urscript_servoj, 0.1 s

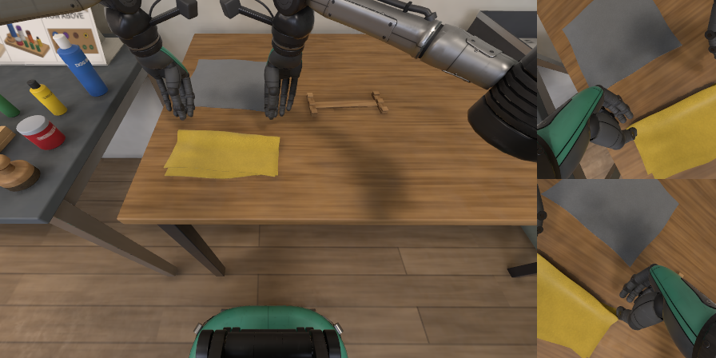R joints 99 18 -82 70 82 -86 52, 584 -6 60, -50 9 -86, 87 5 -50, 15, tips 15 32 124, 21 62 125, 4 62 125, -13 62 121, -28 64 110. L joints 116 43 -106 81 101 -75 36, 582 193 60, -50 -9 -86, -87 5 50, 15, tips 15 -32 125, 21 -62 125, 4 -62 125, -13 -61 122, -27 -64 109. Torso joints 161. Base. Head 0 43. Camera 181 0 388, 55 0 -83, 0 -100 0
servoj([1.7332, 0.3072, -1.4282, 1.2135, 1.4330, -1.5007, 0.9055]) # right
rq_move(216) # right
set_thumb([0.015, 0.032, 0.124]) # right
set_index([0.021, 0.062, 0.125]) # right
set_middle([0.004, 0.062, 0.125]) # right
set_ring([-0.013, 0.062, 0.121]) # right
set_little([-0.028, 0.064, 0.110]) # right
servoj([2.0161, 0.7465, -1.8530, 1.4050, 1.7564, -1.3010, 0.6295]) # left
rq_move(215) # left
set_thumb([0.015, -0.032, 0.125]) # left
set_index([0.021, -0.062, 0.125]) # left
set_middle([0.004, -0.062, 0.125]) # left
set_ring([-0.013, -0.061, 0.122]) # left
set_little([-0.027, -0.064, 0.109]) # left
set_torso([0.161])
set_base([0.000, 0.000, 0.0000])
set_head([-0.0010, 0.7491])

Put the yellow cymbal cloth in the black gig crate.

servoj([1.7365, 0.3141, -1.4287, 1.2344, 1.4250, -1.4891, 0.8750]) # right
rq_move(201) # right
set_thumb([0.015, 0.028, 0.124]) # right
set_index([0.021, 0.066, 0.125]) # right
set_middle([0.004, 0.066, 0.125]) # right
set_ring([-0.013, 0.066, 0.121]) # right
set_little([-0.028, 0.068, 0.110]) # right
servoj([2.0294, 0.7638, -1.8617, 1.4304, 1.7507, -1.2893, 0.6368]) # left
rq_move(204) # left
set_thumb([0.015, -0.029, 0.125]) # left
set_index([0.021, -0.065, 0.126]) # left
set_middle([0.004, -0.065, 0.126]) # left
set_ring([-0.013, -0.065, 0.122]) # left
set_little([-0.027, -0.068, 0.109]) # left
set_torso([0.163])
set_base([0.000, 0.000, 0.0001])
